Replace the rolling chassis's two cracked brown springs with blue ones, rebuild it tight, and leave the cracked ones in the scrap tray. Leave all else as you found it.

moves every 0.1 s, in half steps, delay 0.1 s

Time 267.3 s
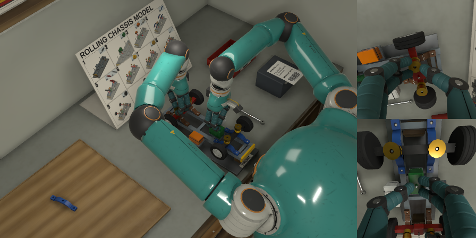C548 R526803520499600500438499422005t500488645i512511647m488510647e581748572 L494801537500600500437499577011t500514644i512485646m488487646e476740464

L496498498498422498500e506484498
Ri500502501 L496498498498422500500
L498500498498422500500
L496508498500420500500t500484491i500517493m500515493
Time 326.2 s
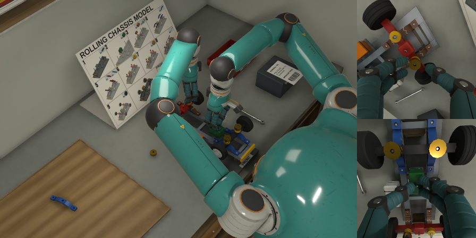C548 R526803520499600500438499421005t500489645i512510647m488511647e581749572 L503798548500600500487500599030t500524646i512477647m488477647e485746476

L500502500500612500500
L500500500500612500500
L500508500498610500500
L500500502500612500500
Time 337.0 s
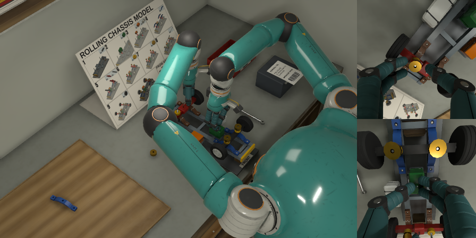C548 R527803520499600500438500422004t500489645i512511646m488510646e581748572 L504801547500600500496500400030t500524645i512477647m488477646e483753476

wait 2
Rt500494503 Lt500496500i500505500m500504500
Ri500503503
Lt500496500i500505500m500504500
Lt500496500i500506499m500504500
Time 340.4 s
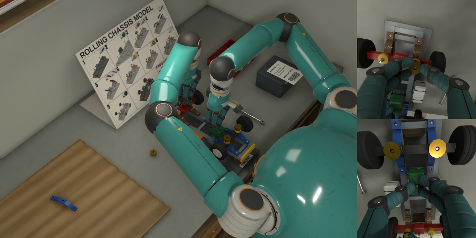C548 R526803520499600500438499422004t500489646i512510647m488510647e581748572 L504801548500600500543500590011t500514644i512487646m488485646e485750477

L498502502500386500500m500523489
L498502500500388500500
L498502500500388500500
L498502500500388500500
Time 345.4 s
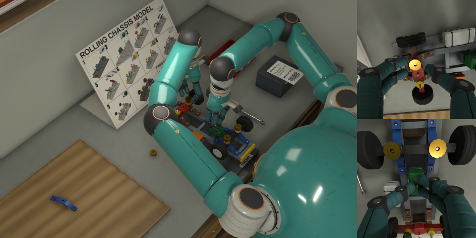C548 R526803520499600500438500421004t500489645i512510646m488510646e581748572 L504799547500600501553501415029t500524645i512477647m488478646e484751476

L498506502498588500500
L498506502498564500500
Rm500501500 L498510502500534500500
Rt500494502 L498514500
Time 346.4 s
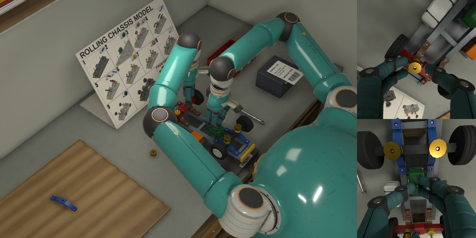C548 R526803520499600500438500422004t500489645i512511646m488510646e581748572 L504801547500600500496500400029t500523645i512477647m488478646e483754476

Lt500495500
Lt500495500i500505500m500504500
Lt500496500m500504500
Lt500496500i500504500m500504500
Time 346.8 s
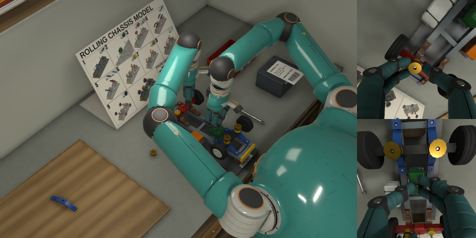C548 R526803520499600500438500422004t500489645i512511647m488510646e581748572 L504801547500600500496500400018t500518645i512483646m488482646e483754476

Lt500501500i500499500m500501500
Lt500489496i500508497m500507498
Lt500478489i500517493m500516493
Lt500470483i500524489m500523489
Lt500472484
Lt500472484m500523490
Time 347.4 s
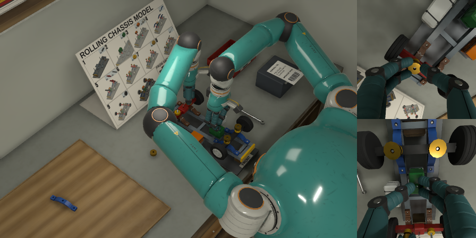C548 R526803520499600500438500422004t500489645i512511647m488510646e581748572 L504801547500600500496500400011t500514644i512487646m488485646e483754476

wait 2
L498500502500476500500
L498500502500450500500
L498500502500422500500
Rt500494503 L500500504500400500500
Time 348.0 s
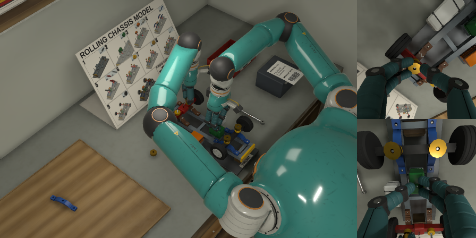C548 R526803520499600500438500422004t500489645i512511647m488510646e581748572 L504801547500600500514500401011t500514644i512487645m488485646e483754476

L500500504500388500500
L498500504500388500500
L498500504500388498500
Ri500503503 L496500504500388498500
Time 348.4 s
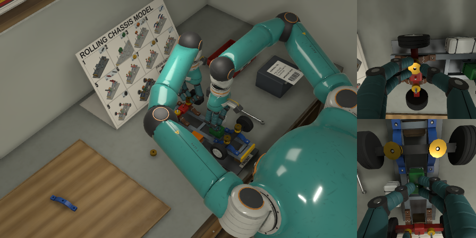C548 R526803520499600500438500422004t500489645i512511647m488510646e581748572 L504801547500600501580501439011t500514644i512487645m488485646e484753476

L496500504500388500500
L496500504500388500500e502488500
L496500502500386500500
Ri500504502 L496500502500386500500
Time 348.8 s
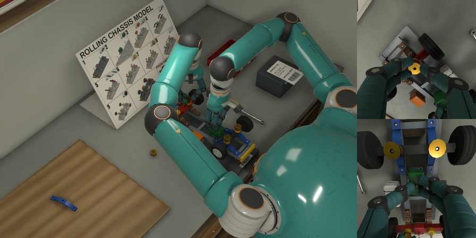C548 R526803520499600500438499422004t500489646i512510647m488510646e581748572 L504801548500600500598500518011t500514644i512487645m488485646e484752476

L496500502500388500500
L496500502500388500500
Rt500495502 L496500502500388500500
L496500500500388500500
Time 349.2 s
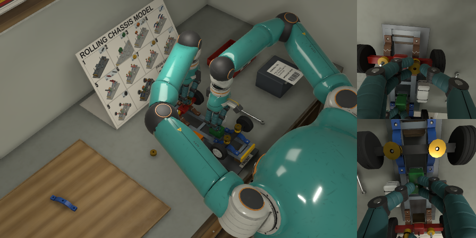C548 R526803520499600500438499422004t500489646i512510647m488510646e581748572 L504801548499600500552500586011t500514644i512487645m488485646e484750476

L496500500500388498500
Ri500505502 L496500500500386498500
L498500500500388500500
L498500500500390500500
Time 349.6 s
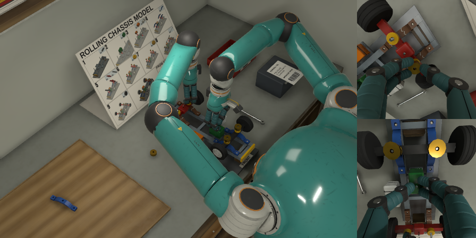C548 R526803520499600500438499422004t500489645i512510647m488510646e581748572 L503801548500600500471500596011t500514644i512487645m488485646e484749476

Ri500505502 L500500500500388500500i500520491m500524489
L500500500500388500500
L500500500500388500500
L500500500500388498500e502484498
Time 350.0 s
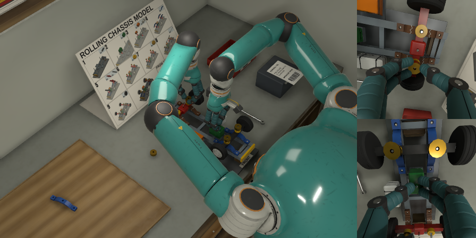C548 R526803520499600500438500422004t500489645i512510647m488510646e581748572 L503801548500600500410500543011t500514644i512487646m488485646e484747476

L500502500500388498500
Ri500505502 L500500500500388500500
L500500502500388500500
L500500502500390500500
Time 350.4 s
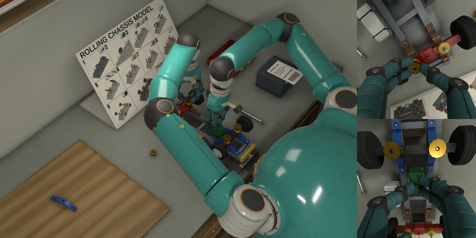C548 R526803520499600500438500422004t500489645i512510646m488510646e581748572 L503801547500600500408500462011t500514644i512487646m488485646e484744475

L500500502500410500500
L500500502500436498500e506484501
L498502504500466498500e506486500
L498500504500488500500
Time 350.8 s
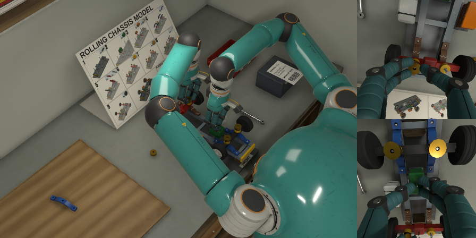C548 R526803520499600500438500422004t500489645i512510646m488510646e581748572 L504801547500600500451500413011t500514644i512487646m488485646e485742475

hold
hold
Lt500479490i500515494m500518492
Rm500500501 L496498502t500493497i500505498m500507498
L496492502500504500500t500501500i500499500m500499500
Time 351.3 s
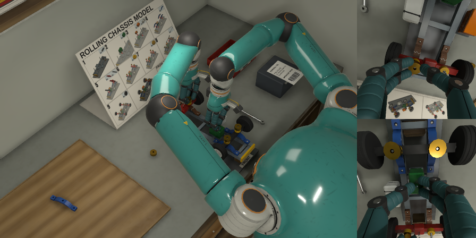C548 R526803520499600500438500422004t500489645i512510646m488510646e581748572 L504801547500600500456500410011t500514644i512487646m488485646e486741475

L496486502500512500500t500502500i500498500m500498500
L498484502500530500500t500503500i500498500m500497500
L498490502500550500500t500505500i500494500m500495500
L498498502500576500500t500506500i500493500m500495500
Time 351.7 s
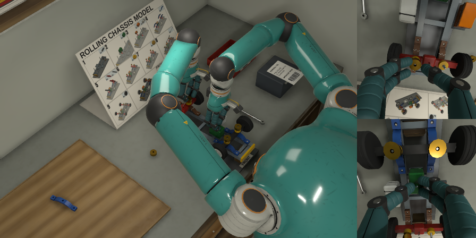C548 R526803520499600500438500421004t500489645i512510646m488510647e581748572 L503798547500600500442500418016t500517645i512485646m488482646e486740474

Rt500495503 L496500502500600500500t500505500i500494500m500496500
L496502502498608500500
L498502504498610500500t500502501
L498502504500612500500
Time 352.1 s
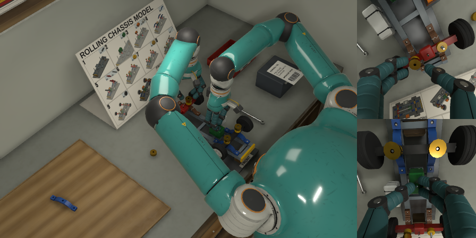C548 R526803520499600500438500421004t500489645i512511647m488510647e581748572 L503798547500600500403500478027t500522645i512478646m488478646e485742475

L498502504500612500500i500499500
L498502504500610500500t500501500
L500502504500612500500
L500502504500612500500
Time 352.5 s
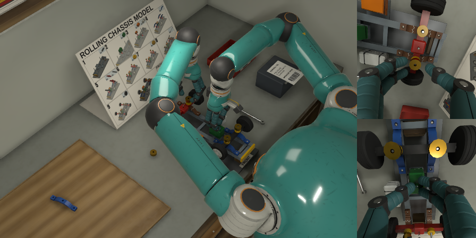C548 R527803520499600500438500421004t500489645i512511647m488510647e581748572 L503798548500600500418500557029t500524645i512477646m488478646e485745476

L500502504500612500500
Rm500499500 L500502502500610500500
L500502502500612500500
L502502502500612500500
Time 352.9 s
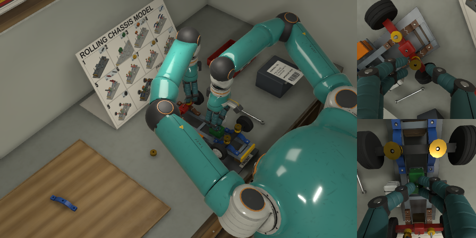C548 R526803520499600500438500421004t500489645i512511647m488510647e581748572 L503798548500600500487500599030t500524645i512477646m488478646e485747476

L500502502500612500500
Ri500504502 L500500500500612500500
Rt500494502 L500500500500610500500
L500500502500612500500
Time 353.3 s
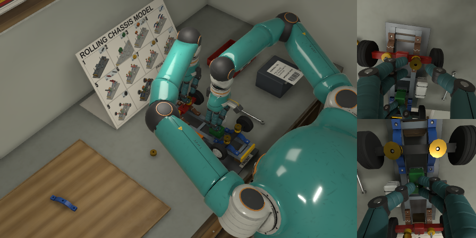C548 R526803520499600500438500421004t500489645i512511647m488510647e581748572 L504798548500600500565500576030t500524645i512477646m488478646e485748476

L502502500500612500500
L502502500500612500500
L500502500500612500500
L498502500500612500500
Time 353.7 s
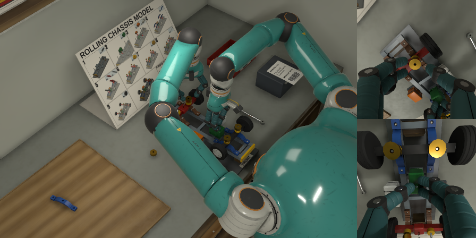C548 R526803520499600500438499421004t500489645i512510646m488510647e581748572 L504798548500600500600500503030t500524645i512477646m488478646e484750476

Ri500505503 L498502500500612500500
Rt500495503 L496504500500612500500
L496506500500610500500
Rm500501500 L496506500500612500500
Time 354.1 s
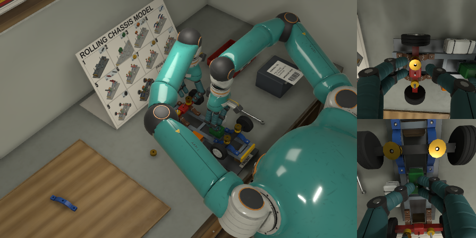C548 R526803520499600500438499421004t500489645i512510647m488510647e581748572 L504798547500600501569500428030t500524645i512477646m488478646e484751476

L498506500500606500500
L498506500500588500500
L496506500498564500500
L498510502498534500500
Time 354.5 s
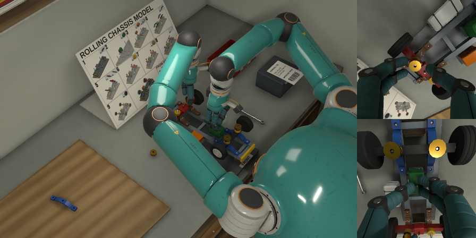C548 R526803520499600500438499422004t500489645i512510647m488511647e581748572 L504799547500600501506501400030t500524645i512477646m488478646e483753476

Rt500495502 L500514502500512500500
hold
L498504502
hold
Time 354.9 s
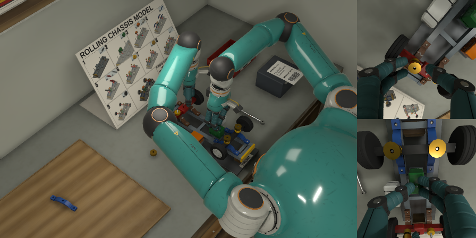C548 R526803520499600500438499422004t500489645i512510647m488511647e581748572 L504801547500600500496500400030t500524645i512477646m488478646e483754476

Ri500506502 L498502502
Lt500496500i500503500m500504500
Lt500495500i500504500m500505500
hold
Rm500499500 Lt500495500i500504500m500505500
Lt500495500i500504500m500505500
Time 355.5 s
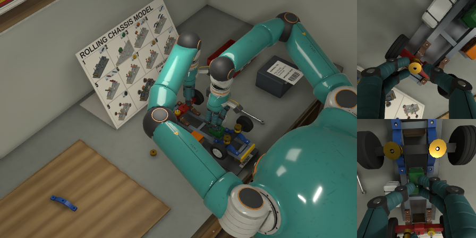C548 R526803520499600500438499422005t500489645i512510646m488511646e581748572 L504801547500600500496500400021t500520645i512481646m488482646e483754476

Rt500496503 Lt500495500i500504500m500505500
Lt500500501i500504500m500499500
Lt500501500i500501501
Lt500488495i500507497m500510496
Lt500477488i500515493m500519492
Rt500494502 Lt500477489i500516493m500519493
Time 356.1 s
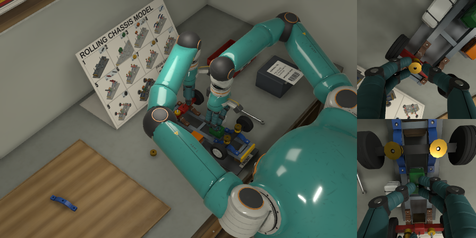C548 R527803520499600500438500422004t500490645i512511647m488510646e581748572 L504801547500600500496500400015t500516646i512484647m488483647e483754476

Li500514494
Ri500504502 Lm500518493
Rt500494503
Ri500504503
Rm500501501
hold
Rm500501500 L498500502500496500500
L498500502500476500500
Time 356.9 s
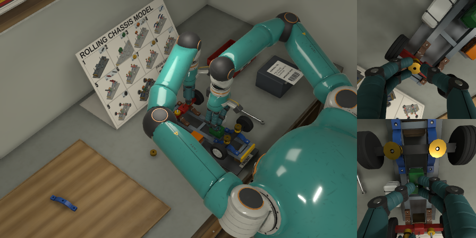C548 R526803520499600500438500422004t500489645i512510647m488510647e581748572 L504801547500600500496500400012t500514645i512486645m488485646e483754476

L498500502500452500500
L498500502500424500500t500478489i500514494m500519492
L498500504500400500500t500476487i500517493m500522491
L498500504500390500500t500473485i500519491m500524489
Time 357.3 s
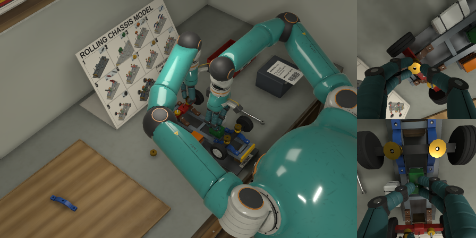C548 R526803520499600500438499422004t500489645i512510647m488511647e581748572 L504801547500600501530501405012t500514645i512486645m488485646e483753476

L498502502500388498500t500471484i500520491m500524489
L498502502500386498500i500519491
Ri500505502 L498500502498388500500
L496500504498388500500
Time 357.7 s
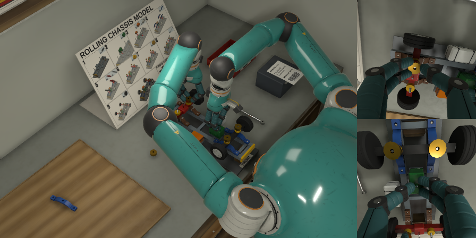C548 R526803520499600500438499422004t500489645i512510647m488511647e581748572 L504801547500600501591500458011t500514645i512487645m488485646e483753476

L496500504500388500500e502488500
L496500502500388500500e502486498
L496500502500388500500
L496500502500388500500
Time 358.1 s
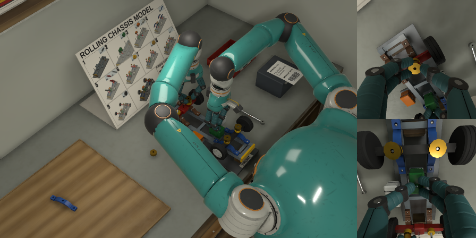C548 R527803520499600500438500422004t500489645i512511647m488511647e581748572 L504801548500600500592500539011t500514645i512487645m488485646e484751476

L496504500500388500500t500473484m500526487
L496504500498390500500
L496504500498388498500
L498508502500388498500t500479488i500517492m500523490
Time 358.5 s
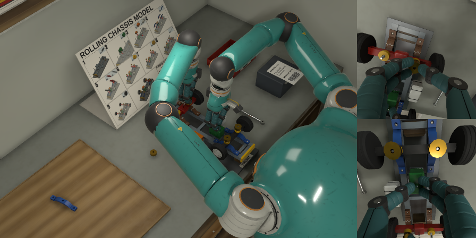C548 R526803520499600500438500422004t500489645i512511647m488511646e581748572 L503800548499600500533500594003t500508642i512490644m488486646e485749476

L498508502500388500500
Rt500494502 L498508502498388500500
L498510502498388500500
L498508502500388500500
